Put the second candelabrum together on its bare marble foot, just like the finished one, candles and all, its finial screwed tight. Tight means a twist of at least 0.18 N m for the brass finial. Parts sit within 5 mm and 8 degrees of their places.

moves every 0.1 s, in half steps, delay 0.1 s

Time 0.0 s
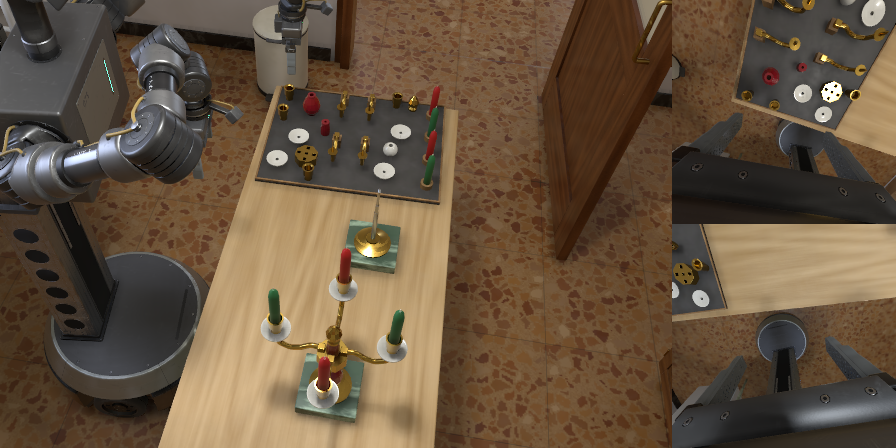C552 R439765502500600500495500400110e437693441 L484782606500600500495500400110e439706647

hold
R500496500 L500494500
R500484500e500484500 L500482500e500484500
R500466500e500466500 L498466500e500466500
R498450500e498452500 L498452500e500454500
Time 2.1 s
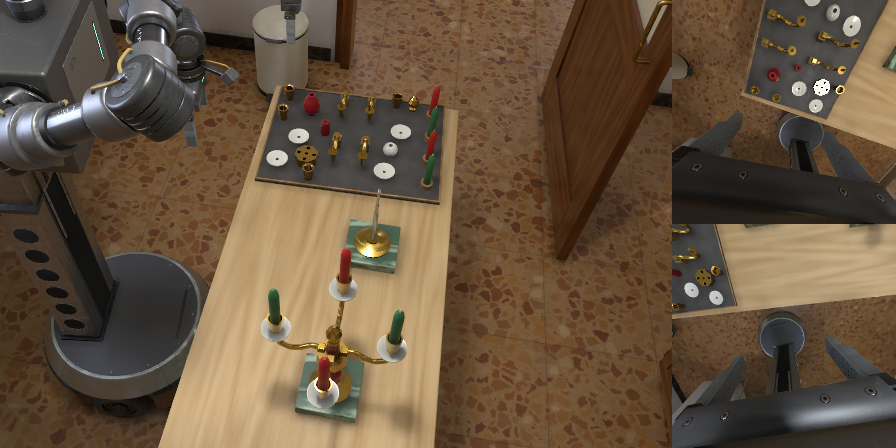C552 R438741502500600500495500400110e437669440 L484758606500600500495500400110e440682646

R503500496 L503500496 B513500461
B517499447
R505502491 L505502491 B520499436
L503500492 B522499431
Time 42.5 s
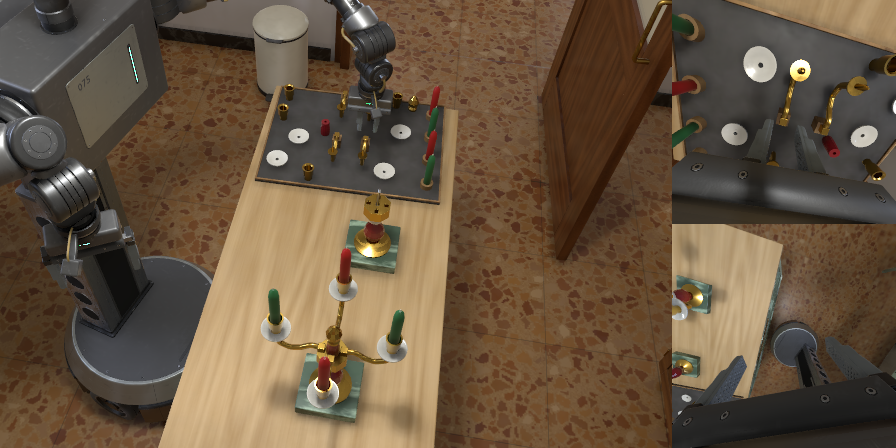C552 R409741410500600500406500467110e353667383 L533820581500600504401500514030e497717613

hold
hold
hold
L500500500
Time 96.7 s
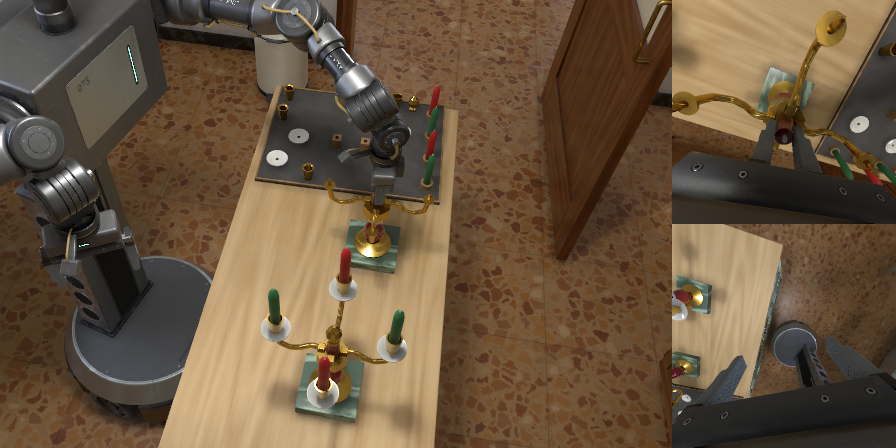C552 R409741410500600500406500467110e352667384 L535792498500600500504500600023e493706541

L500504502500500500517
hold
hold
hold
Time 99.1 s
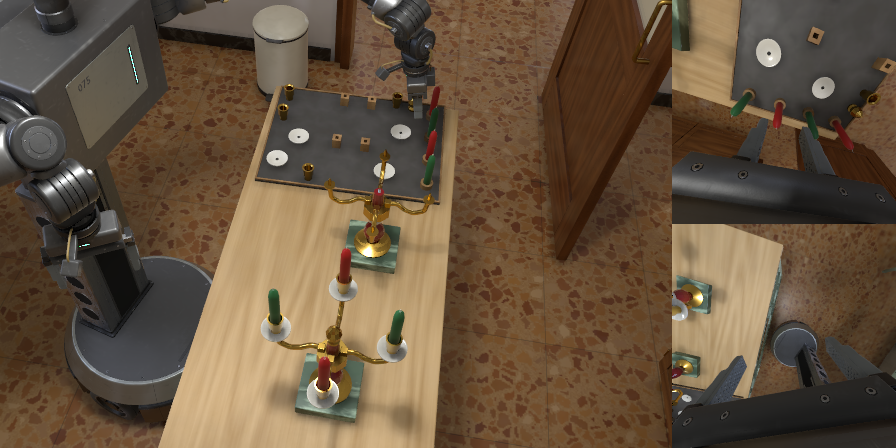C552 R409741410500600500406500467110e352667384 L566797580518598499505500600044e499710603

L522548608499500492500
L520548608499500492500
L518550609501500492500e487546548
L513554607501498492500
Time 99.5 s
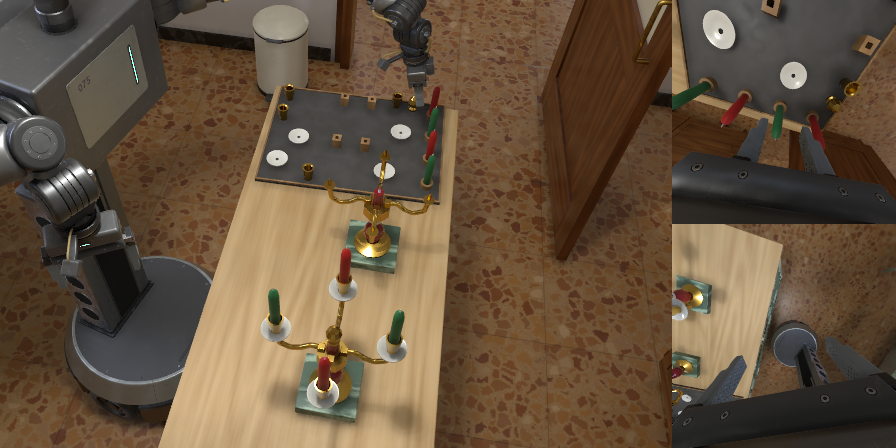C552 R409741410500600500406500467110e352667384 L570806599522598499505500600044e497715611

L511558604499498492500
L510560598499500494500
L505556578
L501548552501500496500
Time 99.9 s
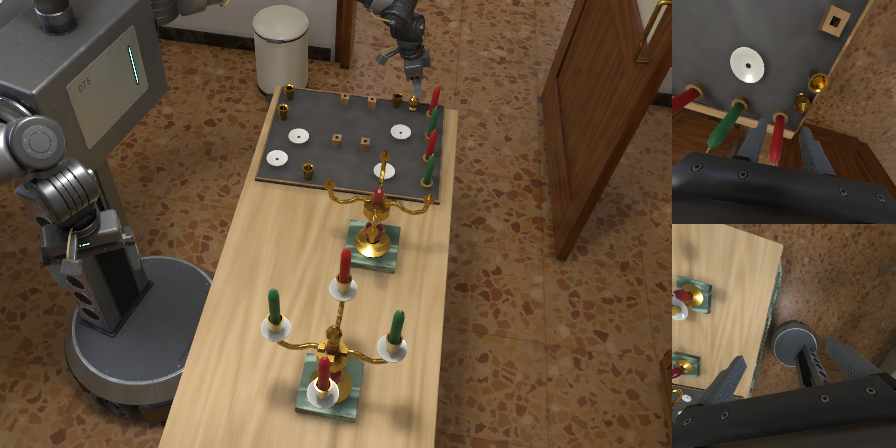C552 R409741410500600500406500467110e352667384 L572819621526597498505500600044e495728618

L500534526
hold
hold
L500498500500500500500
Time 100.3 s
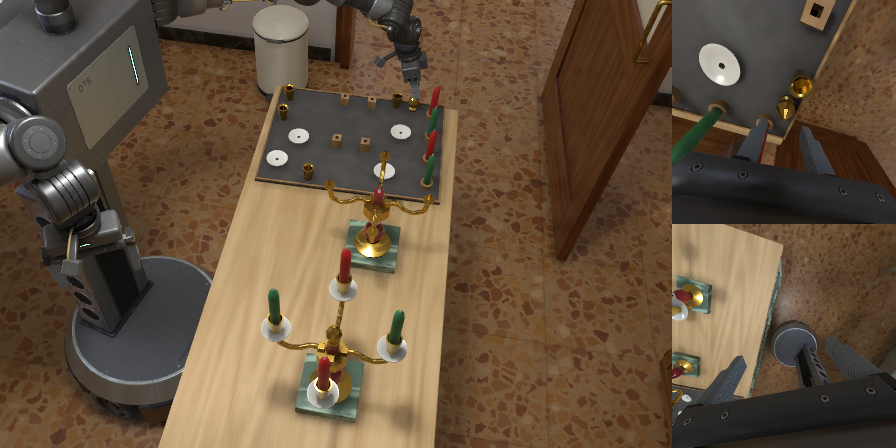C552 R409741410500600500406500467110e352667384 L572824625527596499505500600044e494732618

hold
hold
L500528500
L498554500
L498562498
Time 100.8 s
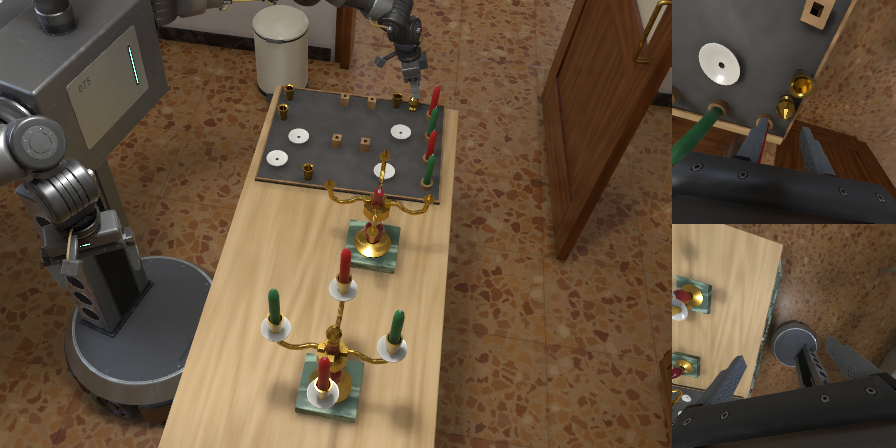C552 R409741410500600500406500467110e352667384 L572825625527596499505500600044e495733617

L500548498
L500530498
L498516500
L498506500
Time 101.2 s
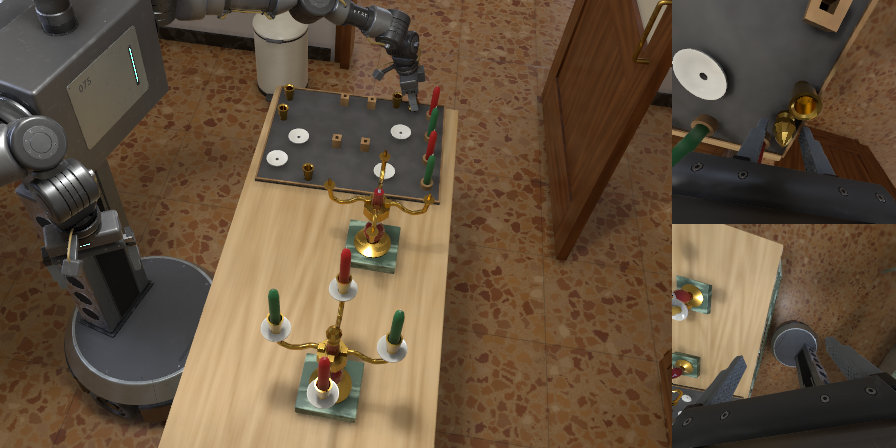C552 R409741410500600500406500467110e352667384 L572835625527596499505500600044e495742612

L500502500
hold
L500500500500500500474
hold
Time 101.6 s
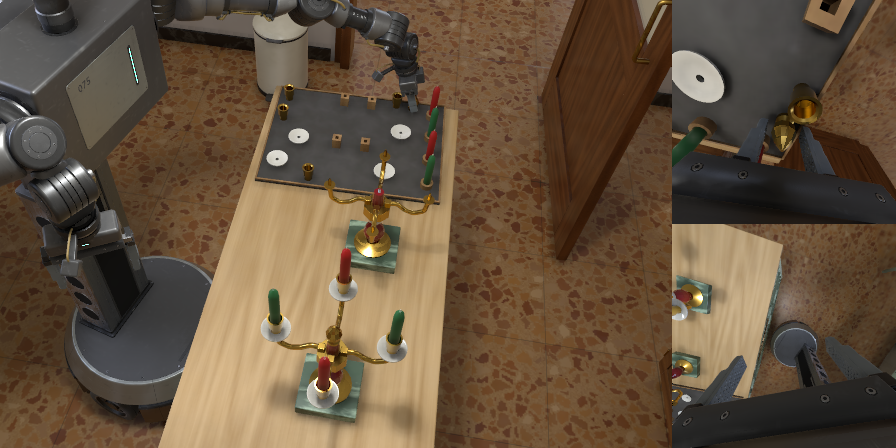C552 R409741410500600500406500467110e352667384 L571836625527596499505500600044e495743611

hold
hold
L500496500
L500484500
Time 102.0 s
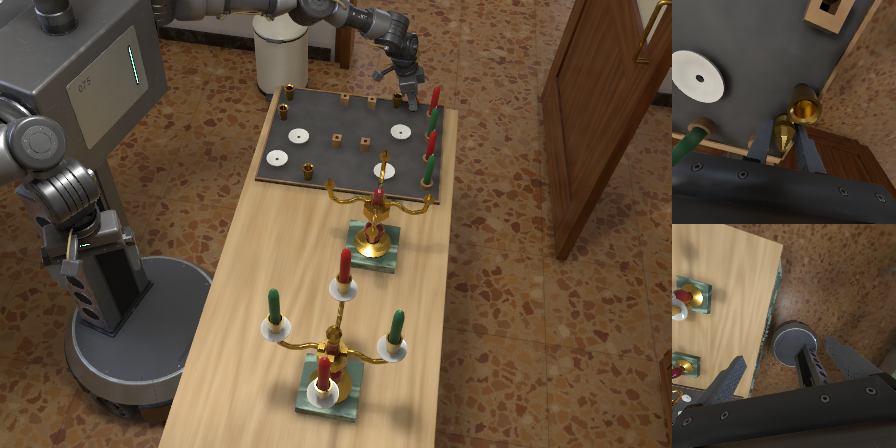C552 R409741410500600500406500467110e352667384 L571836625527596499505500600031e495743612

L499468496
L500454484
L498448472
L497452462
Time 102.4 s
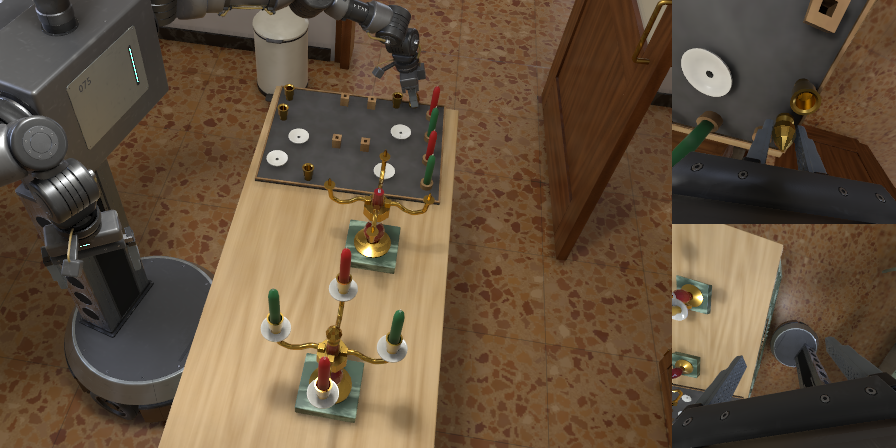C552 R409741410500600500406500467110e352667384 L572831624528596499505500600031e495737615

L495464462
L496480474
L499492490
hold
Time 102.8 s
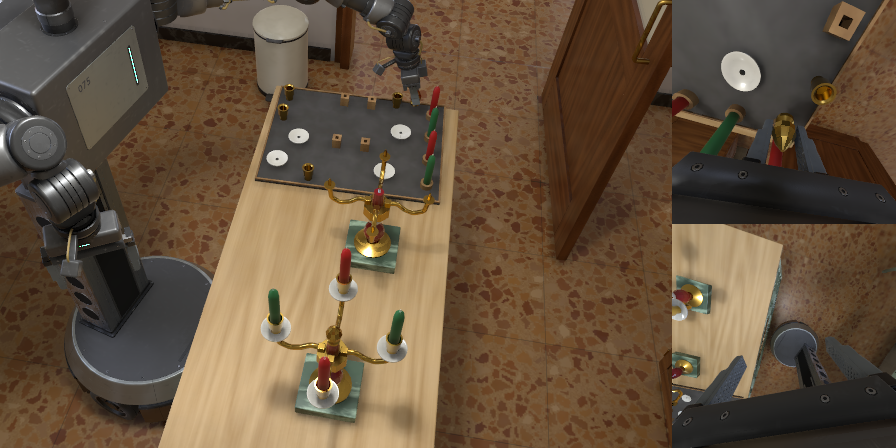C552 R409741410500600500406500467110e352667384 L571824617528596499505500600031e494730618

hold
L498482474
L496462446
L493446422
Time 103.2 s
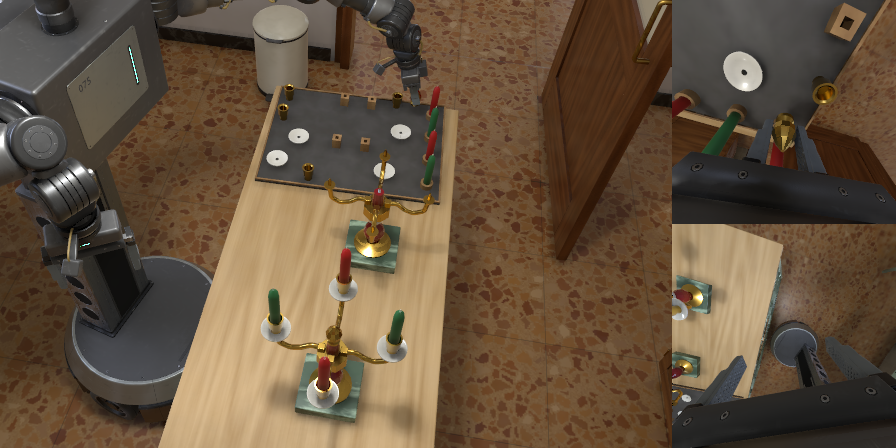C552 R409741410500600500406500467110e352667384 L571822614527596499504500600031e495727618

L490444413
L488444405
L488448403e512462474
L484450403e512460468
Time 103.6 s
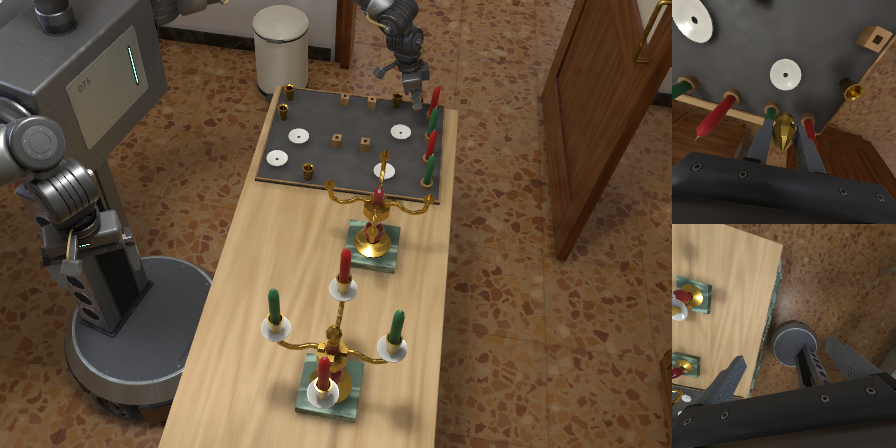C552 R409741410500600500406500467110e352667384 L569810596528596499505500600031e496720616

L480450402
L476448402
L476448402
L476450402
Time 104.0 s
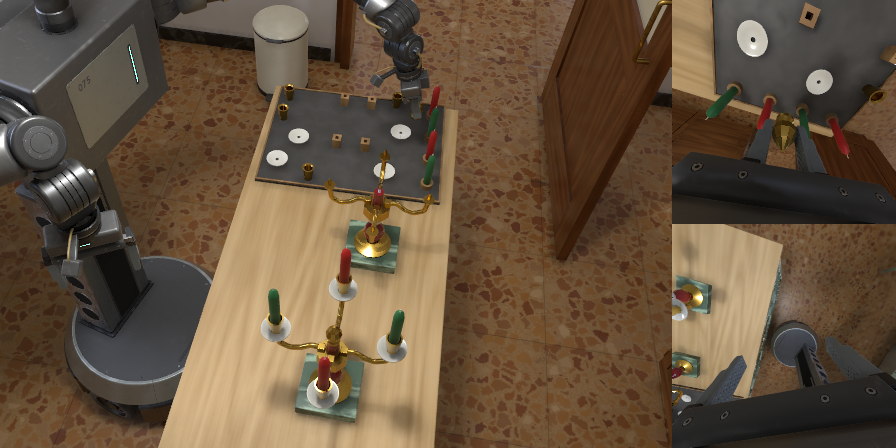C552 R409741410500600500406500467110e352667384 L565800576528596499504500600031e498713609

L474452401
L471454399
L471454399
L470454401
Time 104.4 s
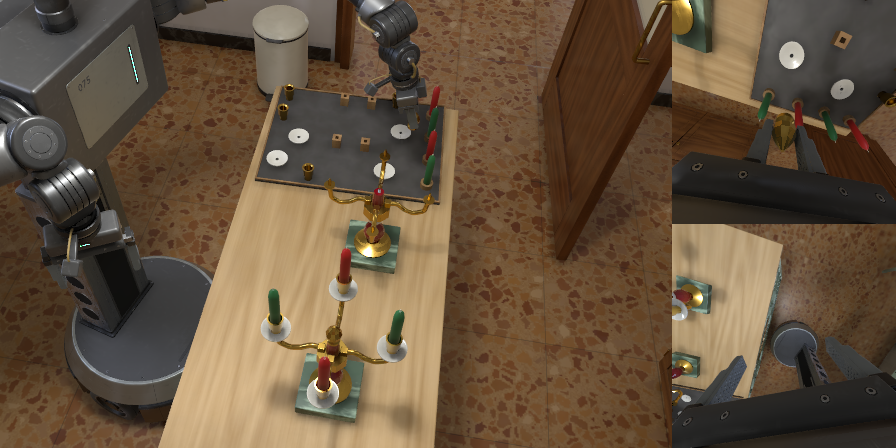C552 R409741410500600500406500467110e352667384 L559791556527596499504500600031e500708598

L468454402e504466431
L468458404e499456425
L468460404e497458422
L464462402e493462422
